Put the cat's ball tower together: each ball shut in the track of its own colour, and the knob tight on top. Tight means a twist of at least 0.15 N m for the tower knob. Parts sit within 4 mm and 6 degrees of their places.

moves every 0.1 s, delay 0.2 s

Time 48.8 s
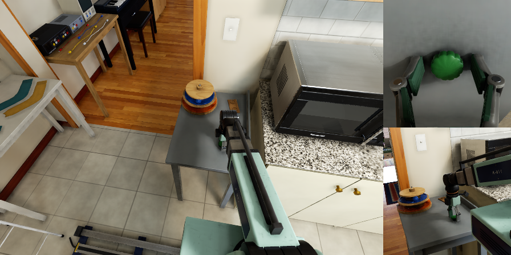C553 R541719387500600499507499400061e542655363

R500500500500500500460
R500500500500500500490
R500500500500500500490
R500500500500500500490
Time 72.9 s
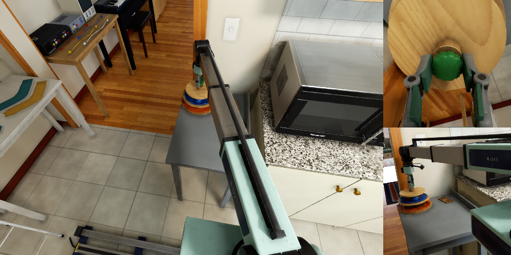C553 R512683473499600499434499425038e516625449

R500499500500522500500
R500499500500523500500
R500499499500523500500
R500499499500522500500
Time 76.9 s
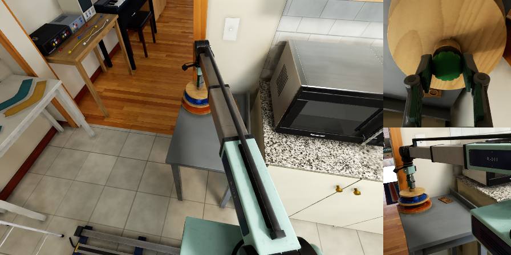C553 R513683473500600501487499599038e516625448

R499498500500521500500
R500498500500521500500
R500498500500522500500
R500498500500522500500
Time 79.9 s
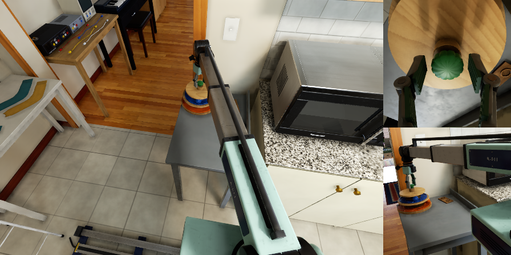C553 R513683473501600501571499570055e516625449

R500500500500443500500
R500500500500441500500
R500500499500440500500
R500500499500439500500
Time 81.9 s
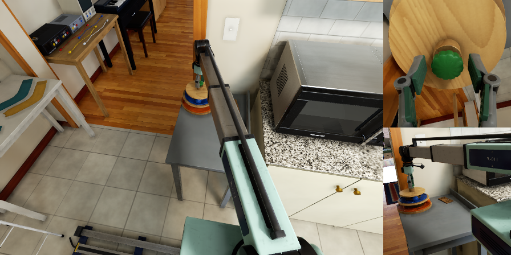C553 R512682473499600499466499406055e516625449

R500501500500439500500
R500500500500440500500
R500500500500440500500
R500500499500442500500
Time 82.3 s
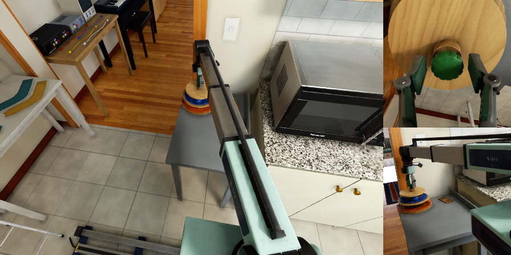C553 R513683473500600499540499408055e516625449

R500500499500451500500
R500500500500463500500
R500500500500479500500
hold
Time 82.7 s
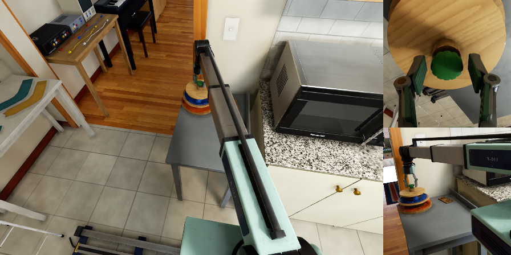C553 R513683473501600499586499449055e516625449

hold
hold
R500500500500500500483
hold
hold
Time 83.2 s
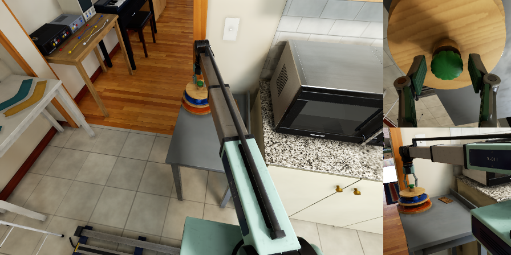C553 R513683473501600499590499456055e516625449

hold
R500500500
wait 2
R500500500500504500500
R499500500500509500500
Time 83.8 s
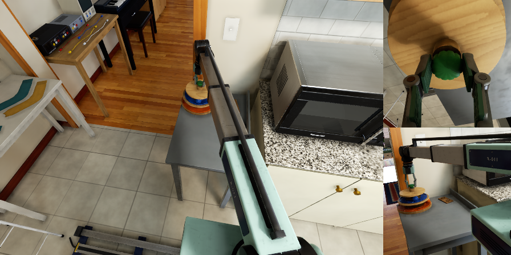C553 R513683473501600499590499456039e516625449

R499499501500515500500
R500499501500519500500
R500499501500521500500
R501500500500522500500
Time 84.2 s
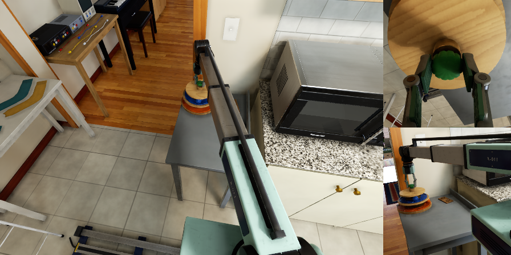C553 R512683473500600499582499443039e516625449

R501500501500523500500
R501499501500523500500
R501500501500522500500
R500500501500522500500
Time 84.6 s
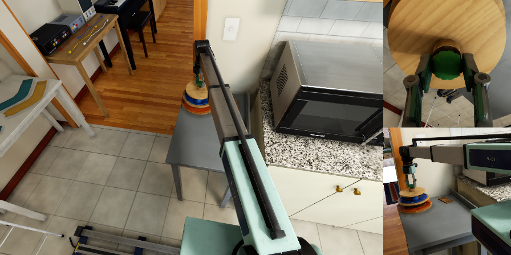C553 R513683473500600498560499420039e516625449

R500500500500522499500
R500500500500523499500
R500500500500523500500
R500499500500522500500
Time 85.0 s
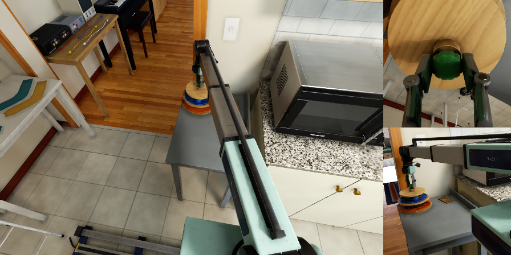C553 R513683473500600499539499408039e516625449

R500499500500522500500
R501499500500522500500
R501499500500522500500
R501499500500522500500
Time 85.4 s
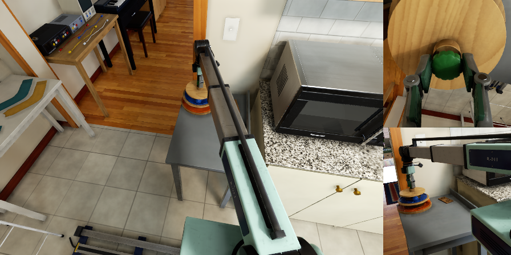C553 R512683473499600499509499400039e516625449

R500499500500522500500
R499499500500523500500
R500499500500523500500
R500499500500522500500
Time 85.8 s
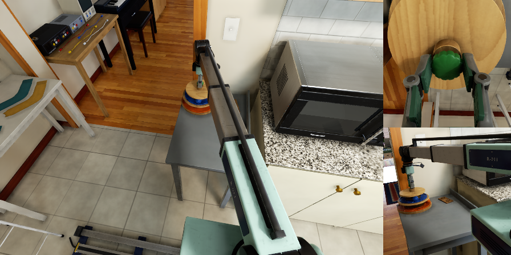C553 R513683473499600499484499401039e516625449

R500499500500522500500
R500500500500522500500
R500500500500522500500
R500500500500522500500
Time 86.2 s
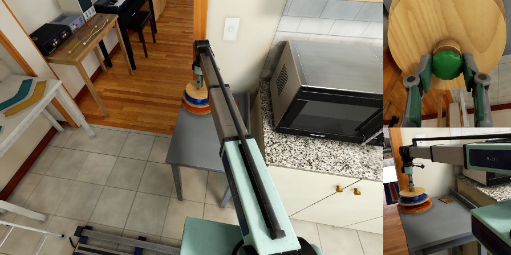C553 R512683473499600499455499411039e516625449

R500500500500522500500
R500500500500522500500
R500499500500523500500
R500499500500523500500
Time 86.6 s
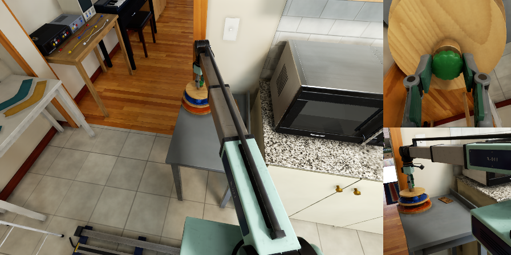C553 R512683473499600500435499424039e516625449

R500499500500522500500
R500499500500522500500
R500499500500522500500
R500499500500522500500
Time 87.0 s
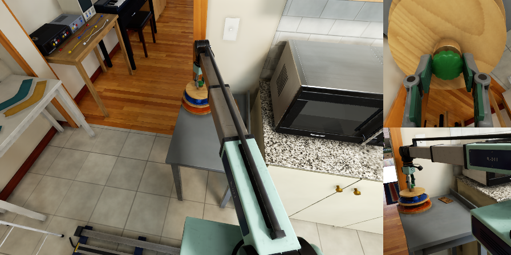C553 R512683473499600500416499446039e516625449

R500499500500522500500
R500499500500522500500
R500499500500522500500
R500499500500522500500
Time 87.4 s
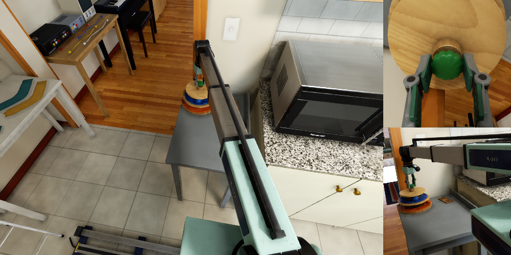C553 R512683473499600500404499471039e516625449

R500499500500523500500
R500499499500522500500
R500499499500518500500
R499499499500513500500
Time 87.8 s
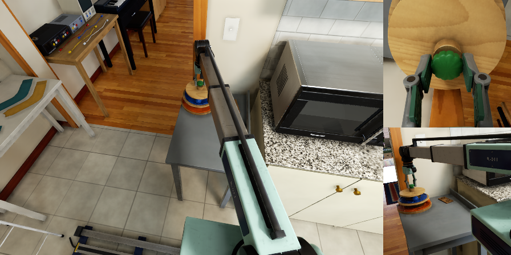C553 R512683474499600501400499501039e516625449

R499499500500508500500
hold
hold
hold
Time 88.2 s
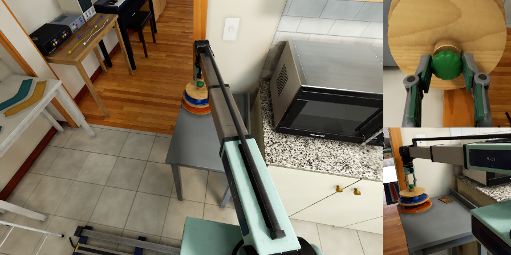C553 R512683473499600501401499511039e516625449

R500499500500504500500
R500499500500508500500
R500499500500514500500
R500499500500518500500
R500499500500521500500
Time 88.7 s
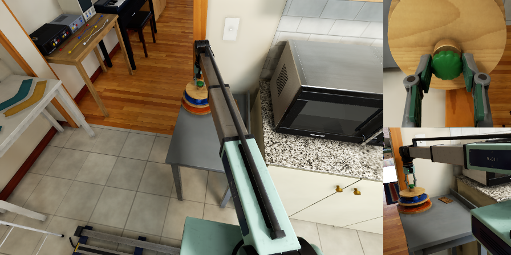C553 R512683474499600501402499520039e516625449

R500499500500522500500
R499499500500522500500
R499499500500522500500
R499499500500522500500
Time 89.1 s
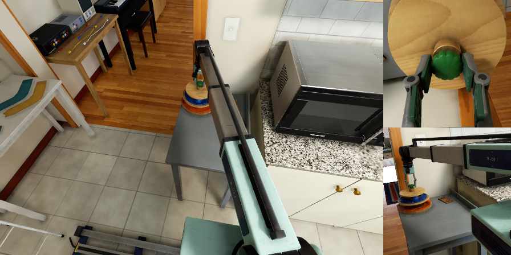C553 R513683474499600501409499542039e516625449

R499499500500521500500
R500499500500521500500
R500498500500521500500
R499499500500522500500
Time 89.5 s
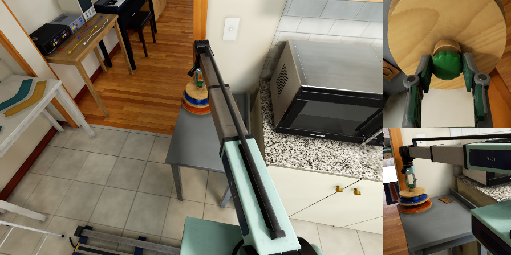C553 R512683474499600501423499564039e516625449

R499499500500522500500
R499499500500522500500
R499499500500522500500
R499499500500522500500
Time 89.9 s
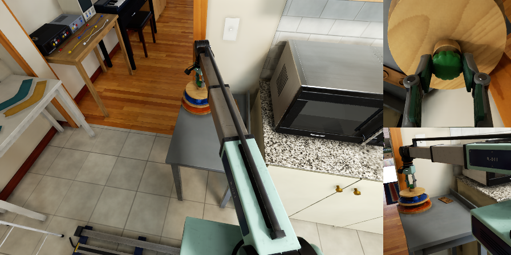C553 R513683474500600501444499583039e516625448

R499499500500521500500
R499499500500521500500
R499499500500521500500
R499498500500522500500
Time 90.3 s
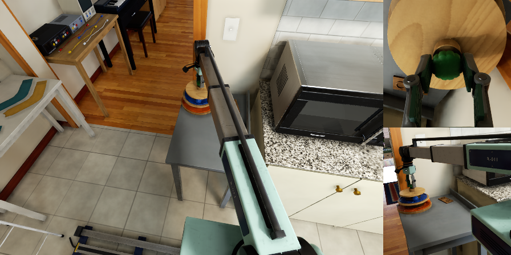C553 R513683474500600501468499595039e516625449

R499498500500522500500
R499498500500522500500
R499498500500521501500
R499498500500521501500
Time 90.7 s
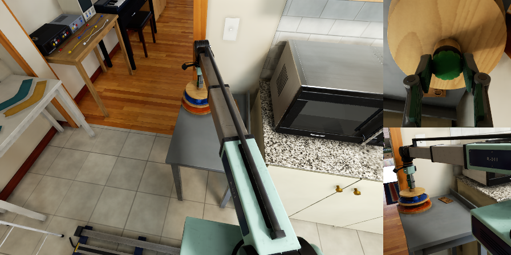C553 R513683473501600501495499600039e516625448

R499499500500522500500
R499499500500522500500
R499499500500522500500
R499499500500521500500
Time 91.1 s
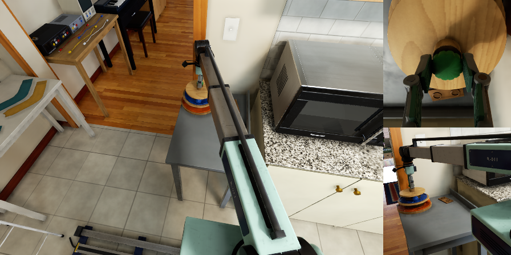C553 R513683473501600501522499598039e516625449

R499499500500521500500
R500499500500522500500
R500499500500522500500
R500499500500522500500
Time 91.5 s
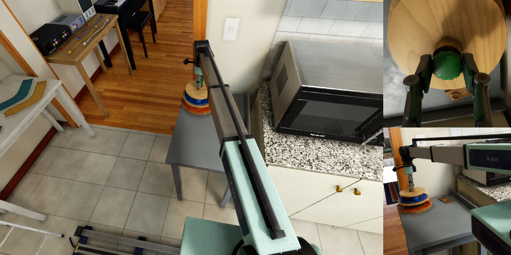C553 R513683473501600501550499587039e516625449

R500500500500521500500
R499500500500521500500
R499500500500521500500
R499499500500518500500
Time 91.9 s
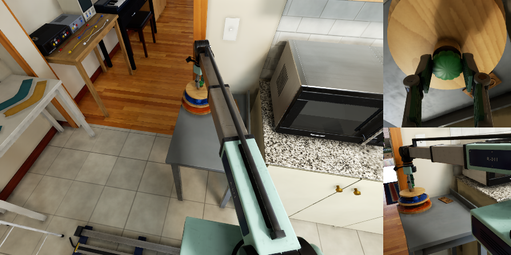C553 R513683473501600500569499573039e516625449

R500499500500513500500
R500499500500507500500
hold
hold
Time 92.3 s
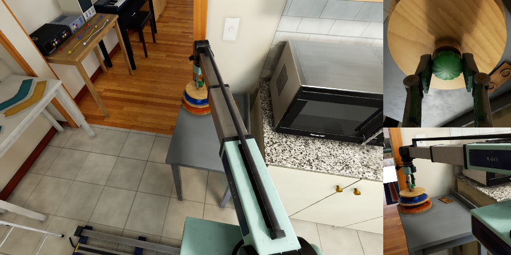C553 R513683473501600500582499557039e516625449

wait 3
R500498500
hold
hold
R500498500501500500516
hold
hold
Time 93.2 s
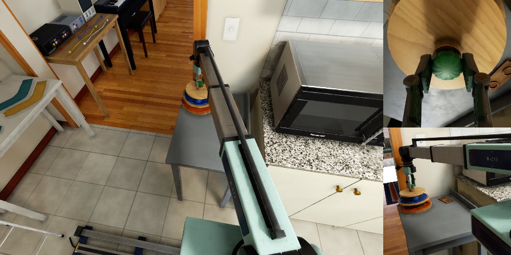C553 R513683473501600500583499556040e516625449

hold
hold
hold
hold
hold
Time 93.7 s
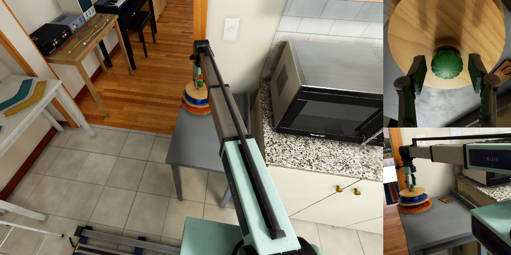C553 R513683473501600501583498556055e516625448

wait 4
R500501500
hold
hold
hold
R499500501500489500500
R499501501499476500500
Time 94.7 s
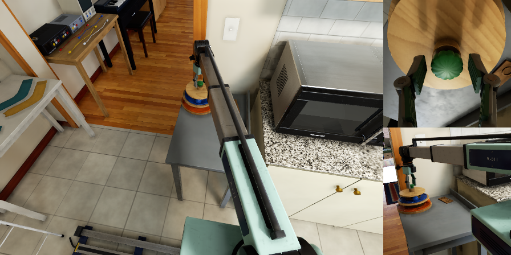C553 R513683473501600501583498556055e516625448

R499500501499460500500
R500500500500449500500
R501500500500443501500
R501500500500441500500
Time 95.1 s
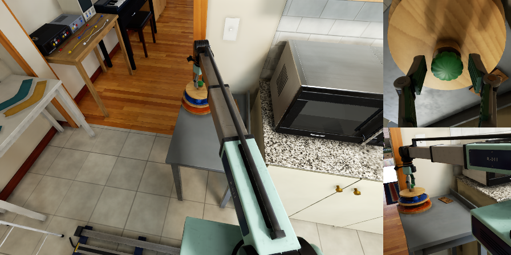C553 R512683474501600500560499580055e516625449

R501500500500440500500
R500499500500439500500
R500499500500439500500
R500500500500440500500
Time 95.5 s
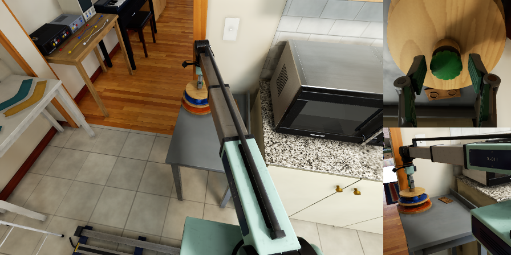C553 R513683474500600501482499598055e516625449

R500500500500440500500
R500500500500440500500
R500500500500440500500
R500500500500440500500
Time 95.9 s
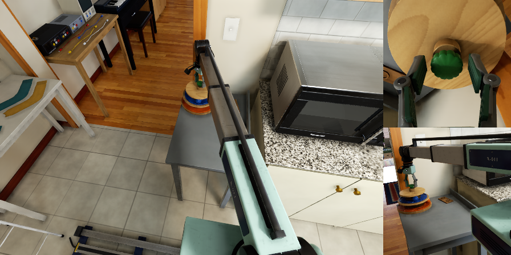C553 R513683474499600501426499567055e516625449

R500500499500440500500
R500500499500439500500
R500500500500439500500
R500501500500440500500
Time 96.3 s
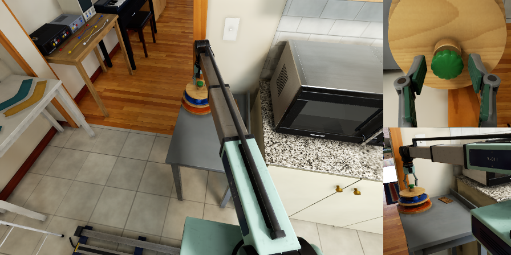C553 R513683473499600500401499489055e516625449

R500501500500440500500
R500501500500440500500
R500500500500440500500
R500500500500440500500
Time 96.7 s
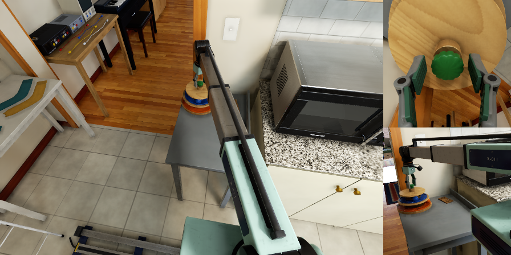C553 R513683473499600500428499431055e516625449

R500500500500440500500
R500500500500439500500
R499500500500439500500
R499499500501440500500
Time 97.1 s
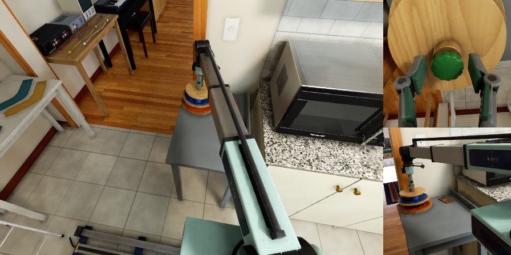C553 R513683473499600499494499400055e516625449

R499499499501440500500
R500500499500442500500
R500500500500451500500
R500500501500463500500
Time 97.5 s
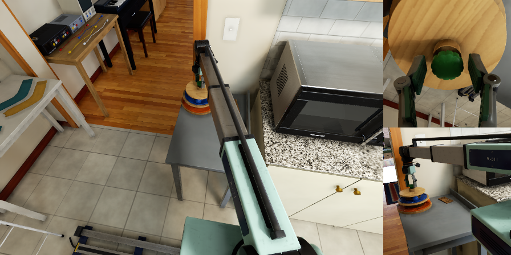C553 R512683473500600499563499423055e516625448

R500500500500479500500
R500500500
hold
hold
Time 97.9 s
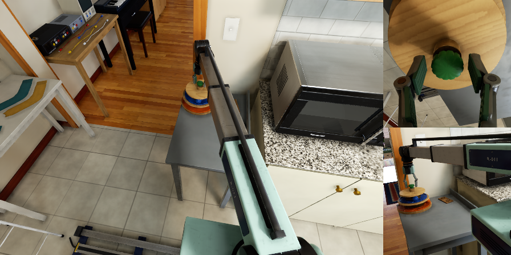C553 R513683473501600499589499455055e516625449

R500500500500500500483
hold
hold
hold
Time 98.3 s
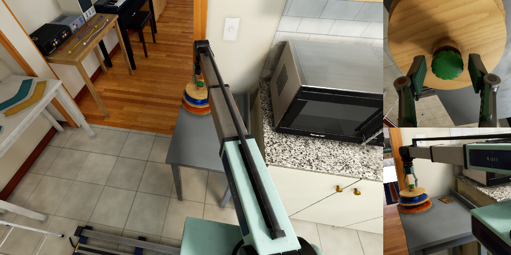C553 R513683473501600499590499456039e516625449

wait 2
R500500500500504500500
R500500500500509500500
R500500500500515500500
R499500500500519500500
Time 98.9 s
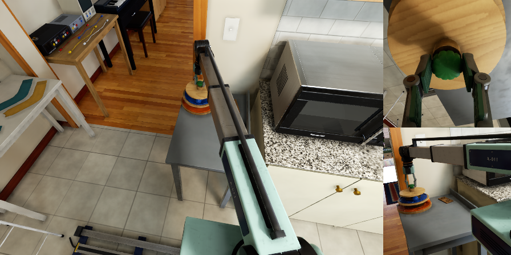C553 R513683473501600499589499454039e516625449

R499500500500521500500
R499500500500522500500
R500500500500523500500
R500500500500523500500
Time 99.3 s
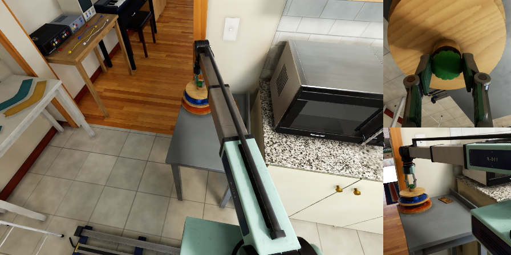C553 R512683473501600499576499435039e516625449

R500500500500522500500
R500500500500522500500
R500500500500522500500
R500500500500522500500
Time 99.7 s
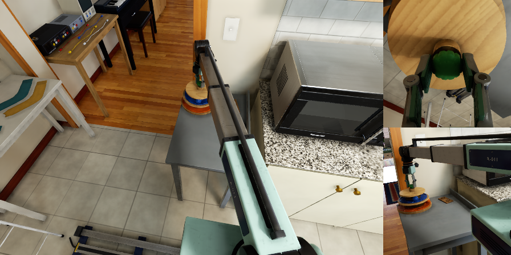C553 R512683473500600499551499414039e516625449

R500500500500522500500
R500500500500522500500
R501501501500523500500
R501501501500523500500
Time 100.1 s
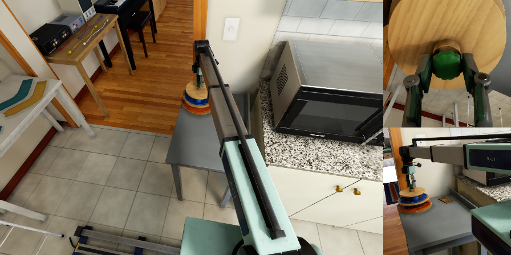C553 R512683473500600499526499403039e516625449

R501501501500522500500
R500501500500522500500
R500500500500522500500
R500500500500522500500
